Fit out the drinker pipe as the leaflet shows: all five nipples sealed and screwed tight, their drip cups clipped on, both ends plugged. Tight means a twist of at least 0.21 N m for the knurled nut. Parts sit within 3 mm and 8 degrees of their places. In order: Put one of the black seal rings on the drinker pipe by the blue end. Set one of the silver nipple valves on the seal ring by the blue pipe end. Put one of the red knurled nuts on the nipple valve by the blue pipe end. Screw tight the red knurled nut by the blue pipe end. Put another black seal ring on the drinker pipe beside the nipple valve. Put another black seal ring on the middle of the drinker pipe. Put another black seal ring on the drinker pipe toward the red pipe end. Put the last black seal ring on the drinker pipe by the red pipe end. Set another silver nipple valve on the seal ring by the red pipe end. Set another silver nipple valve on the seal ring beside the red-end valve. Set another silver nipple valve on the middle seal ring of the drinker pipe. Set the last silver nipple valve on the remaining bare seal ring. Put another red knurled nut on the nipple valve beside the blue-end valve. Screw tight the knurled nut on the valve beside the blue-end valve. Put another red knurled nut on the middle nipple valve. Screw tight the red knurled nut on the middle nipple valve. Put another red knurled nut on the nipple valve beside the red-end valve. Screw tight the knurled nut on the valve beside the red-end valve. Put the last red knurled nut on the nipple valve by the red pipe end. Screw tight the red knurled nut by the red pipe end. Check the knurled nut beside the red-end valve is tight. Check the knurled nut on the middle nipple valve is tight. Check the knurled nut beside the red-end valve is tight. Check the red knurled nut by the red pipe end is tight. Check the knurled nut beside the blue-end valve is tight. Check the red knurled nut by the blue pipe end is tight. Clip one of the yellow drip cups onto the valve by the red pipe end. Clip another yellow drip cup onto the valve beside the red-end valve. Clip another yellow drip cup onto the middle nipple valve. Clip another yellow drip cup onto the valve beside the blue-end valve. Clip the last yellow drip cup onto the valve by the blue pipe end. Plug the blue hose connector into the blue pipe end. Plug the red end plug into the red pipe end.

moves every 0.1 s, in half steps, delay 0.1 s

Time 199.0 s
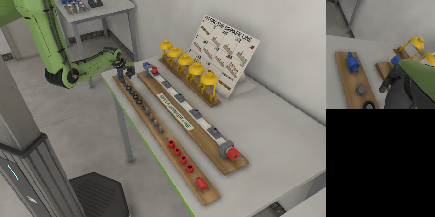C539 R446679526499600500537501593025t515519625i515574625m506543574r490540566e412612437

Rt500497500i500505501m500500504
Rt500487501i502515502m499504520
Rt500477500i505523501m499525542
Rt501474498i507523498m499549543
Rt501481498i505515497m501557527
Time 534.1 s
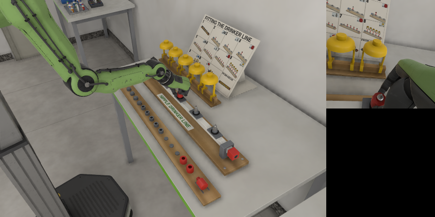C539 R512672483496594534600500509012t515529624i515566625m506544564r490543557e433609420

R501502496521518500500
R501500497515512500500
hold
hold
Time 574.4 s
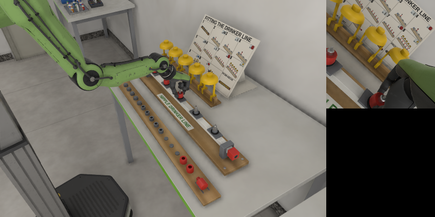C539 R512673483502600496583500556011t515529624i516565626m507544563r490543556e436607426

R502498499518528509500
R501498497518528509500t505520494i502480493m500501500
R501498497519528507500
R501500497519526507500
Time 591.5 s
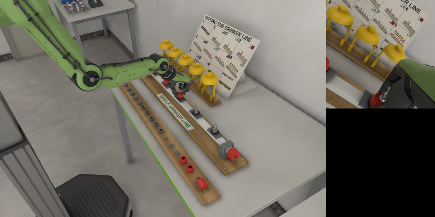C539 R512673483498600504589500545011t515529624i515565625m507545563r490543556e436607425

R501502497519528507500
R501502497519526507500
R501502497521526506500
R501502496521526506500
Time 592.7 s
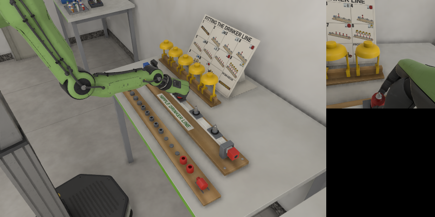C539 R512673482501588547600500498011t515529624i515564625m507545563r490543556e431609418

hold
Rt502515496i502485496
Rt501505499i501495499
Rt500499500i500501500
Rt500498500i500502500
R500500500t501497500i500503500
Rt501497500i500504500
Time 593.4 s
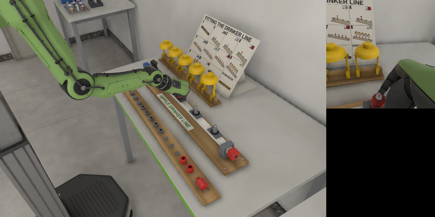C539 R512673482501588548600500497015t514525625i515566626m507545563r490543556e430609417

Rt501497500i500504500m500499505r500498504
Rm499499506r500499505
Rt500499500m499500506r500499505
Rm500500506r500499505
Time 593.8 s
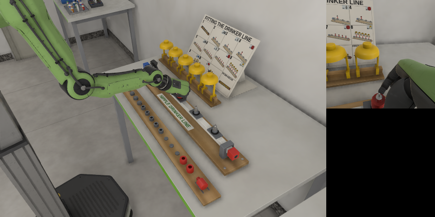C539 R512673482502588548600500497020t515523625i515571626m506544568r490542560e430609417

R500500500498500501500m500500502r500499505
R501500502490494501500m500500502r500499504
R501498504481486500500m500500502
R500498506475480499500
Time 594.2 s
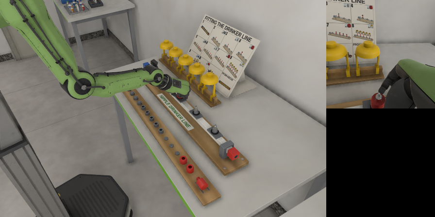C539 R512673482500590544600500500020t515522625i515571626m506544571r490541566e431609418

R500498506474476498500m500500502
R499500504474474498500
R499500504476474497500
R500498506478474496500
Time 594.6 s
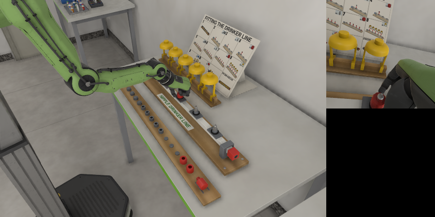C539 R512673482495596527599500517020t515522625i515571626m506543574r490540566e433608421

R499498504477472494500m500500501
R499498504479470494500
R497498505479472494500
R497500505481472491500
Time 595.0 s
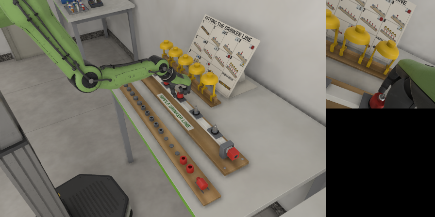C539 R512673483496599510593500536020t515522625i515571626m507543574r490540566e435607424

R499498504482470491500
R499500503482470489500
R499500503482470489500
R497502503484470488500
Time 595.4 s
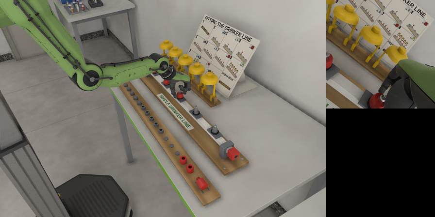C539 R512673483502600497583500555020t515522625i515571626m507543574r490540566e436607426

R497500505486472488500
R495500504486472488500
R495500504485470486500
R494502502485470486500
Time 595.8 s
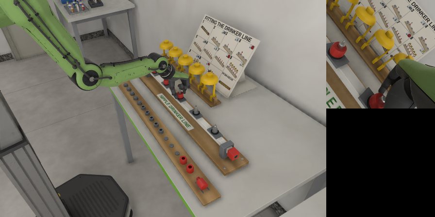C539 R512673483512598487570500571020t515522625i515571626m507543574r490540566e435607427

R496502501486472483500
R496500501488472483500
R496500501488472481500
R496502499488472481500
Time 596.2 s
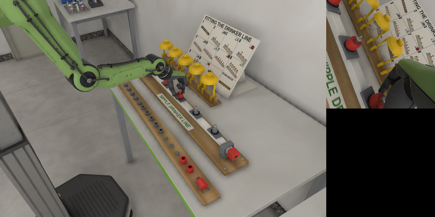C539 R512673483527595482554500584020t515522625i515571626m507543574r490540566e433608426

R496504499490474480500
R494502500491474478500
R494502500491476478500
R494502500491478478500
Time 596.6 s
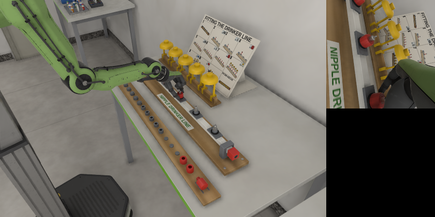C539 R512673483544588482537500593020t515522625i515571626m507543574r490540566e430609425

R496502501494482481500
R497502499496490489500
R500500500498496494500
hold
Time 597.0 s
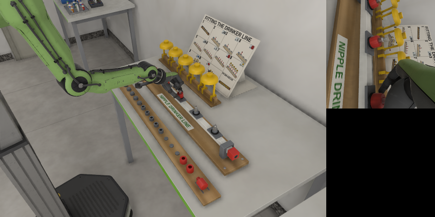C539 R512673483555582484528500596020t515522625i515571626m507543574r490540566e426610423

hold
Rt500505500i500495500
Rt500506500i500494500
Ri500494500
Rt500505500i500498500
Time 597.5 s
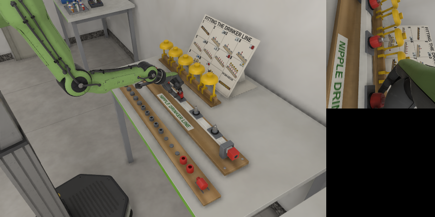C539 R512673483556581484527500596015t515526625i515568626m507543574r490540566e426610423

Rt500505499i501493498
Rt501512497i502486496m500500497r500500497
Rt501519494i503479493
Rt501520494i503479493m500500497r500500497
R500500500501502502500t502520493i504478493m500500497r500500497
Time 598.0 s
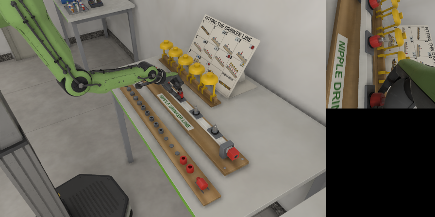C539 R512673483556581484527500596011t515528624i515566625m507544572r490540563e426610423

R500498500502506508500m500500497
R503498501505514515500m500500497r500500497
R503498501506518521500m500500497r500500497
R503498501509522522500
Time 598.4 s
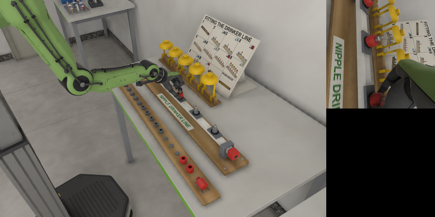C539 R512673483549586482534500594011t515528624i516565626m507544568r490540560e428610424

R502498499509524522500m500500497r500501497
R504498499508524520500
R504498499510526520500i502480493m500500497
R504498499510526518500m500501498r500501499
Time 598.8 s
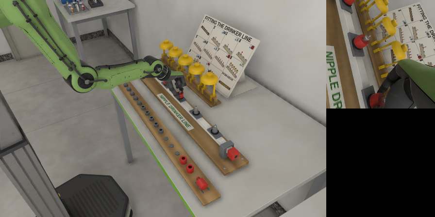C539 R512673483533593482549500587011t514528624i517564626m507544565r490541557e431608426

R504498499512526517500t504514496i501486495
R504498499512528517500t503509498i500491498m500501499r500502499
R503498497513528515500
R503498497513528515500t503510498
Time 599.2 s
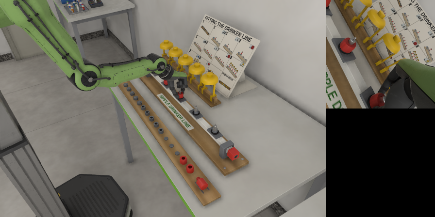C539 R512673483517597485565500576012t514528624i515565626m507545563r490543555e434608427

R503500497512528513500
R504500499514528512500
R503500497514528512500
R503500497514528512500
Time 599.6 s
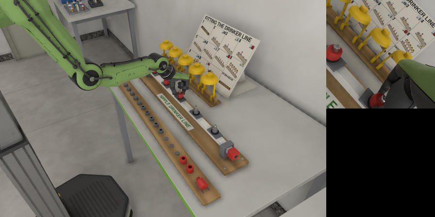C539 R512673483506600493578500562012t515528624i515565626m507545562r490544555e436607426

R503500497516528510500
R501500496518528509500
R501500496518528509500
R503500495518528509500t504512497i502488496
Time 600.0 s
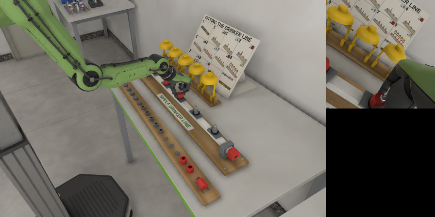C539 R512673483498600504589500545012t514528624i515565626m507545562r490544555e436607425

R503500495517528507500t504513497i502486496
R501500496519526507500t504516496i502485495
R501500496520526504500t504518495i502483495
R500500494522526504500t505520494i503481494
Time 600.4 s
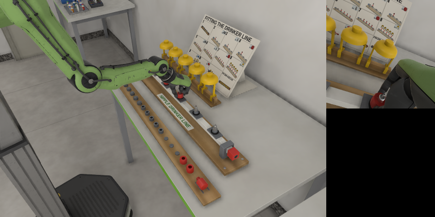C539 R512673483495598517596500528011t513529624i515564625m507545562r490544555e435607423

R500500494522526504500t506520493i503481493
R500500494522526504500
R500500494524524503500
R498502494524522503500
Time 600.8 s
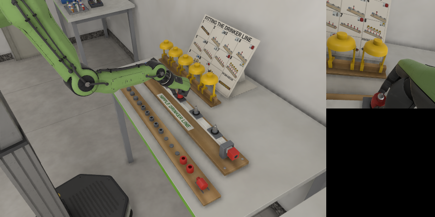C539 R512673483496594534600500510011t512529624i515564625m507545562r490544555e433608420

R498500494523520501500
R500500494519516500500t509520494
R501500496
R501500497504504501500
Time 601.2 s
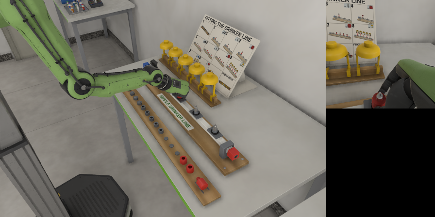C539 R512673483501588547600500498010t512530623i515565625m507545562r490544555e431609418

hold
Rt510519494
R501500497500500500500
hold
Rt505510498i501490497
Rt499500500i500499500
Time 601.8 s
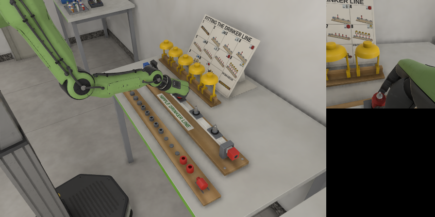C539 R512673483501588548600500497012t511529624i515565626m507545562r490544555e430609417

Rt500499500i500501500
Rt500497500i500502500
Rt501497500i500503500
Rt501493500i500507500m500499503r500499503
Rt502494501m500499507r500497506
Rt502496501m500498507r500497506
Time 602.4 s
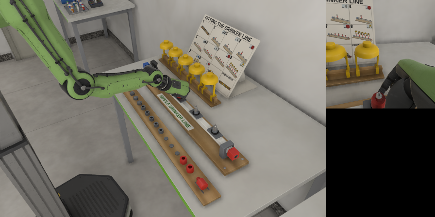C539 R512673482501588548600500497018t512524624i515570626m507545563r490543556e430609417

Rt502499500m499500506r500498506
Rt502500500m499500505r500500505
Ri500499500
Rr500500502
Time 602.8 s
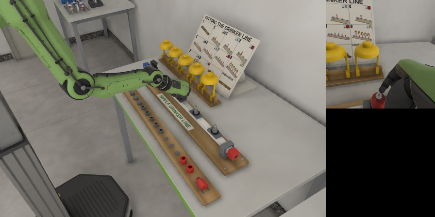C539 R512673482501588548600500497023t514521624i515574626m506543572r490540564e430609417

hold
hold
R500488500t500496500i500503500m500500501
R500474500
R502458499498500501500t500497500
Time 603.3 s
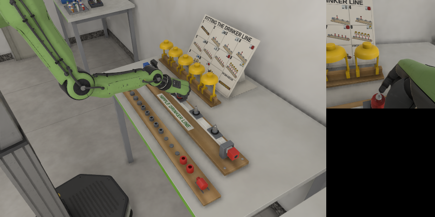C539 R512672482501588548600500497026t515519624i515575626m506543574r490540566e430609417

R501450497
R495442483497504503500
R486446460497510505500
R484458436496514508500
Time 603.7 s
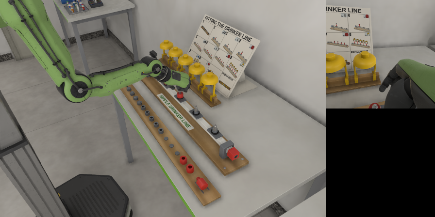C539 R512661480501589546600501495028t515517624i515576626m506543574r490540566e429610414

R488476420493518511500
R494492412488520510500
R499504408486518509500
R503512407483514507500
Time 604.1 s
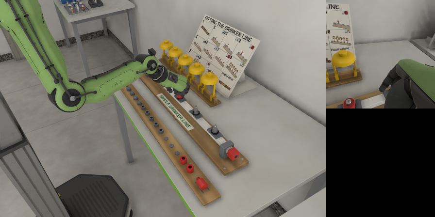C539 R509657463501591541598507482028t515517624i515576626m506543574r490540566e428609401

R505512406481512506500
R504514405478508505500
R504516405478506503500
R504516405478504503500
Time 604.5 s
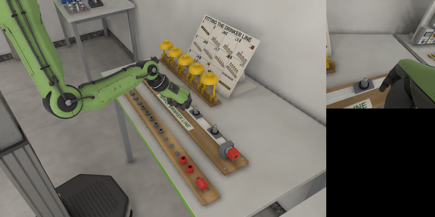C539 R510660443500596528596507473028t515517624i515576626m506543574r490540566e429606390

R505514406479504500500
R505512406480504502500
R505512408480504502500
R506512410482506501500
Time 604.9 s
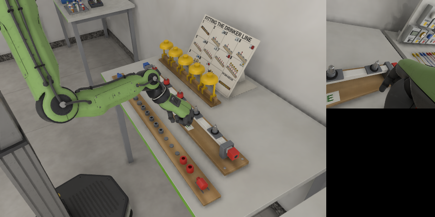C539 R511663423500599513595504469028t515517624i515576626m506543574r490540566e431601378

R507516414484506501500
R505528429485496500500
R502540451489482499500
R499546475494476500500
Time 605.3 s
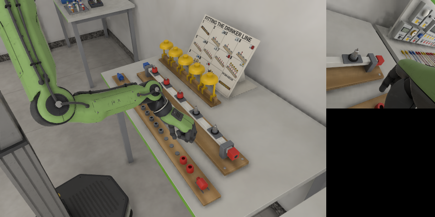C539 R512668407499600503595501470028t515517624i515577626m506543574r490540566e432596371

R499542490496478499500
R502536499497482499500
R500530500500486500500
R500518500
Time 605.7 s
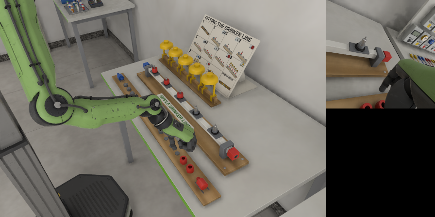C539 R512676405500600500599500484028t515517624i515577626m506543574r490540566e431597372

R500506500500498500500
hold
hold
R500508500500498500500t500502500i500498500
R500518500500494500500t501507499i501493499m500500499r500500499
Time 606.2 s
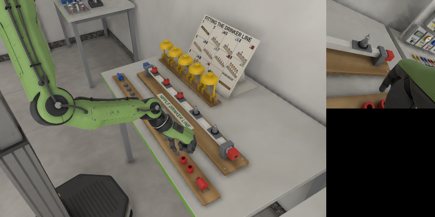C539 R512678405499600500599500486028t515517624i515577626m506543574r490540566e431598373

R500524500500494500500t500503500i500497500m500501500r499500500
R500524500500494500500t500507499i500493499m500500499r500500499
R500524500500494500500t499499500i499501500m500500501r500500501
R499524498500494500500t500498500
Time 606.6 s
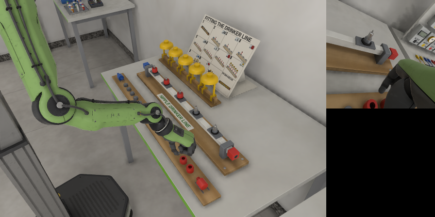C539 R512682405499600500599501490021t515522624i515572625m506543574r490540565e431599375

R499524498500494500500
R500524500i500501500
R500522500500496500500
R500520500500496500500
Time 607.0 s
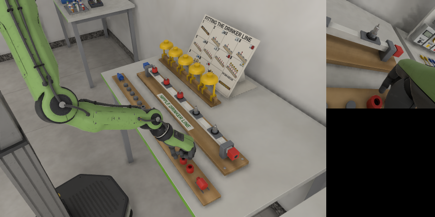C539 R512687404499600500600501494023t515520624i515573625m506543574r490540566e431600378

R500512500
hold
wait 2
Rt500504500i500495500
hold
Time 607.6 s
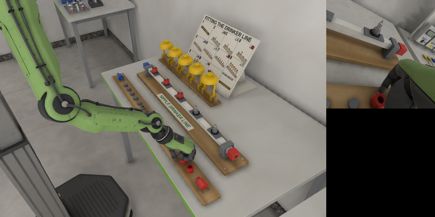C539 R512690404499600500600501495023t515520624i515573625m506543574r490540566e431601380

Rt500504500i500495500
Rt500503500i500495500
Rt500503500i500495500
Rt500503500i500495500
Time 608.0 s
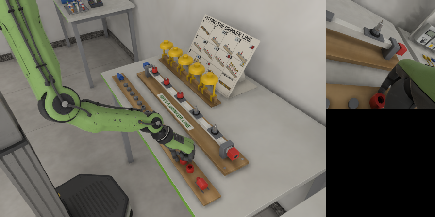C539 R512690404499600500600501495016t515525624i515567625m506543574r490540566e431601379

Rt500504500i500495500
Ri500495498m500500499r500500499
Rt500509498i501490497m500500497r500500497
Rt501514496i502487495
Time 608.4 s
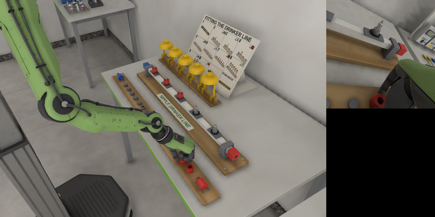C539 R512690404499600500600501495013t515526625i515564626m506543574r490540566e431601379

Rm500500497r500500497
Rt501515496i502486496m500500497r500500497
Rm500500497r500500497
Rm500500497r500500497
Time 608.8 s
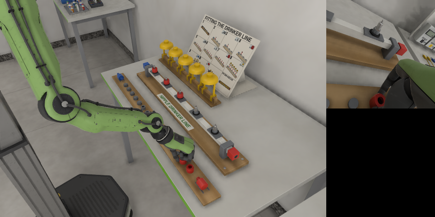C539 R512690404499600500600501495011t515527624i515563625m506543570r490540562e431601379

hold
R500494500m500500497r500501497
R501486502500502500500
R500472500500504500500m500500497r500501498
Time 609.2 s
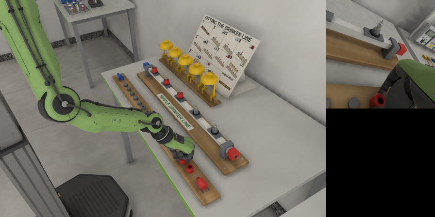C539 R512690404499600500600501495011t515527624i515563625m506544567r490541559e431601379

R501460497500508500500
R500450500500512500500m500501498r500501499
R500440508500514500500
R503434522500514500500
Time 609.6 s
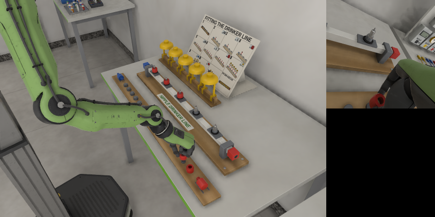C539 R512682404500600500599500490011t515527624i515563625m506544564r490542557e431599375

R506430540500512500500
R508432554
R507436565
R511444570500496500500
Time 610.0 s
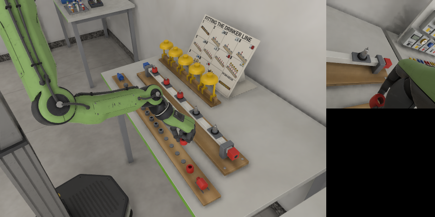C539 R513668411500600500598500482012t515527624i515563625m506545563r490542556e432597373

R517450574500490500500
R522460579500486500500
R528474584500482500500
R532488584500478500500
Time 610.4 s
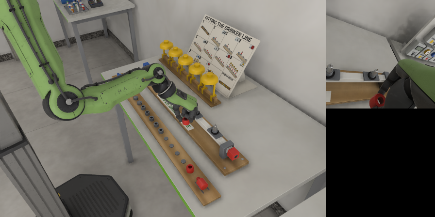C539 R516658426500600500599500488012t515527624i515563625m506545563r490542556e436601381

R533496586500476500500
R530498583500478500500
R528496577500480500500
R524500564500482500500
